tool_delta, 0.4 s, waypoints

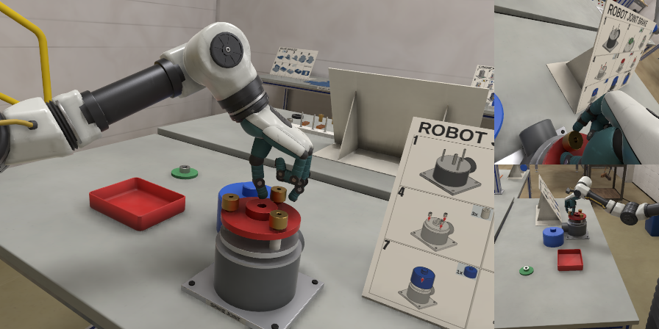R 66 236 556, -1 100 2, 100 1 2, 18, tips 15 24 124, 15 70 125, 6 44 72, -10 41 64, -22 39 57. Base. Camera 387, 3 33 94, 100 -8 0

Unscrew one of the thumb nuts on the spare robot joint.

R501500500500499569501t500500500i500499500m500499502r500499502l500500503 B500500500
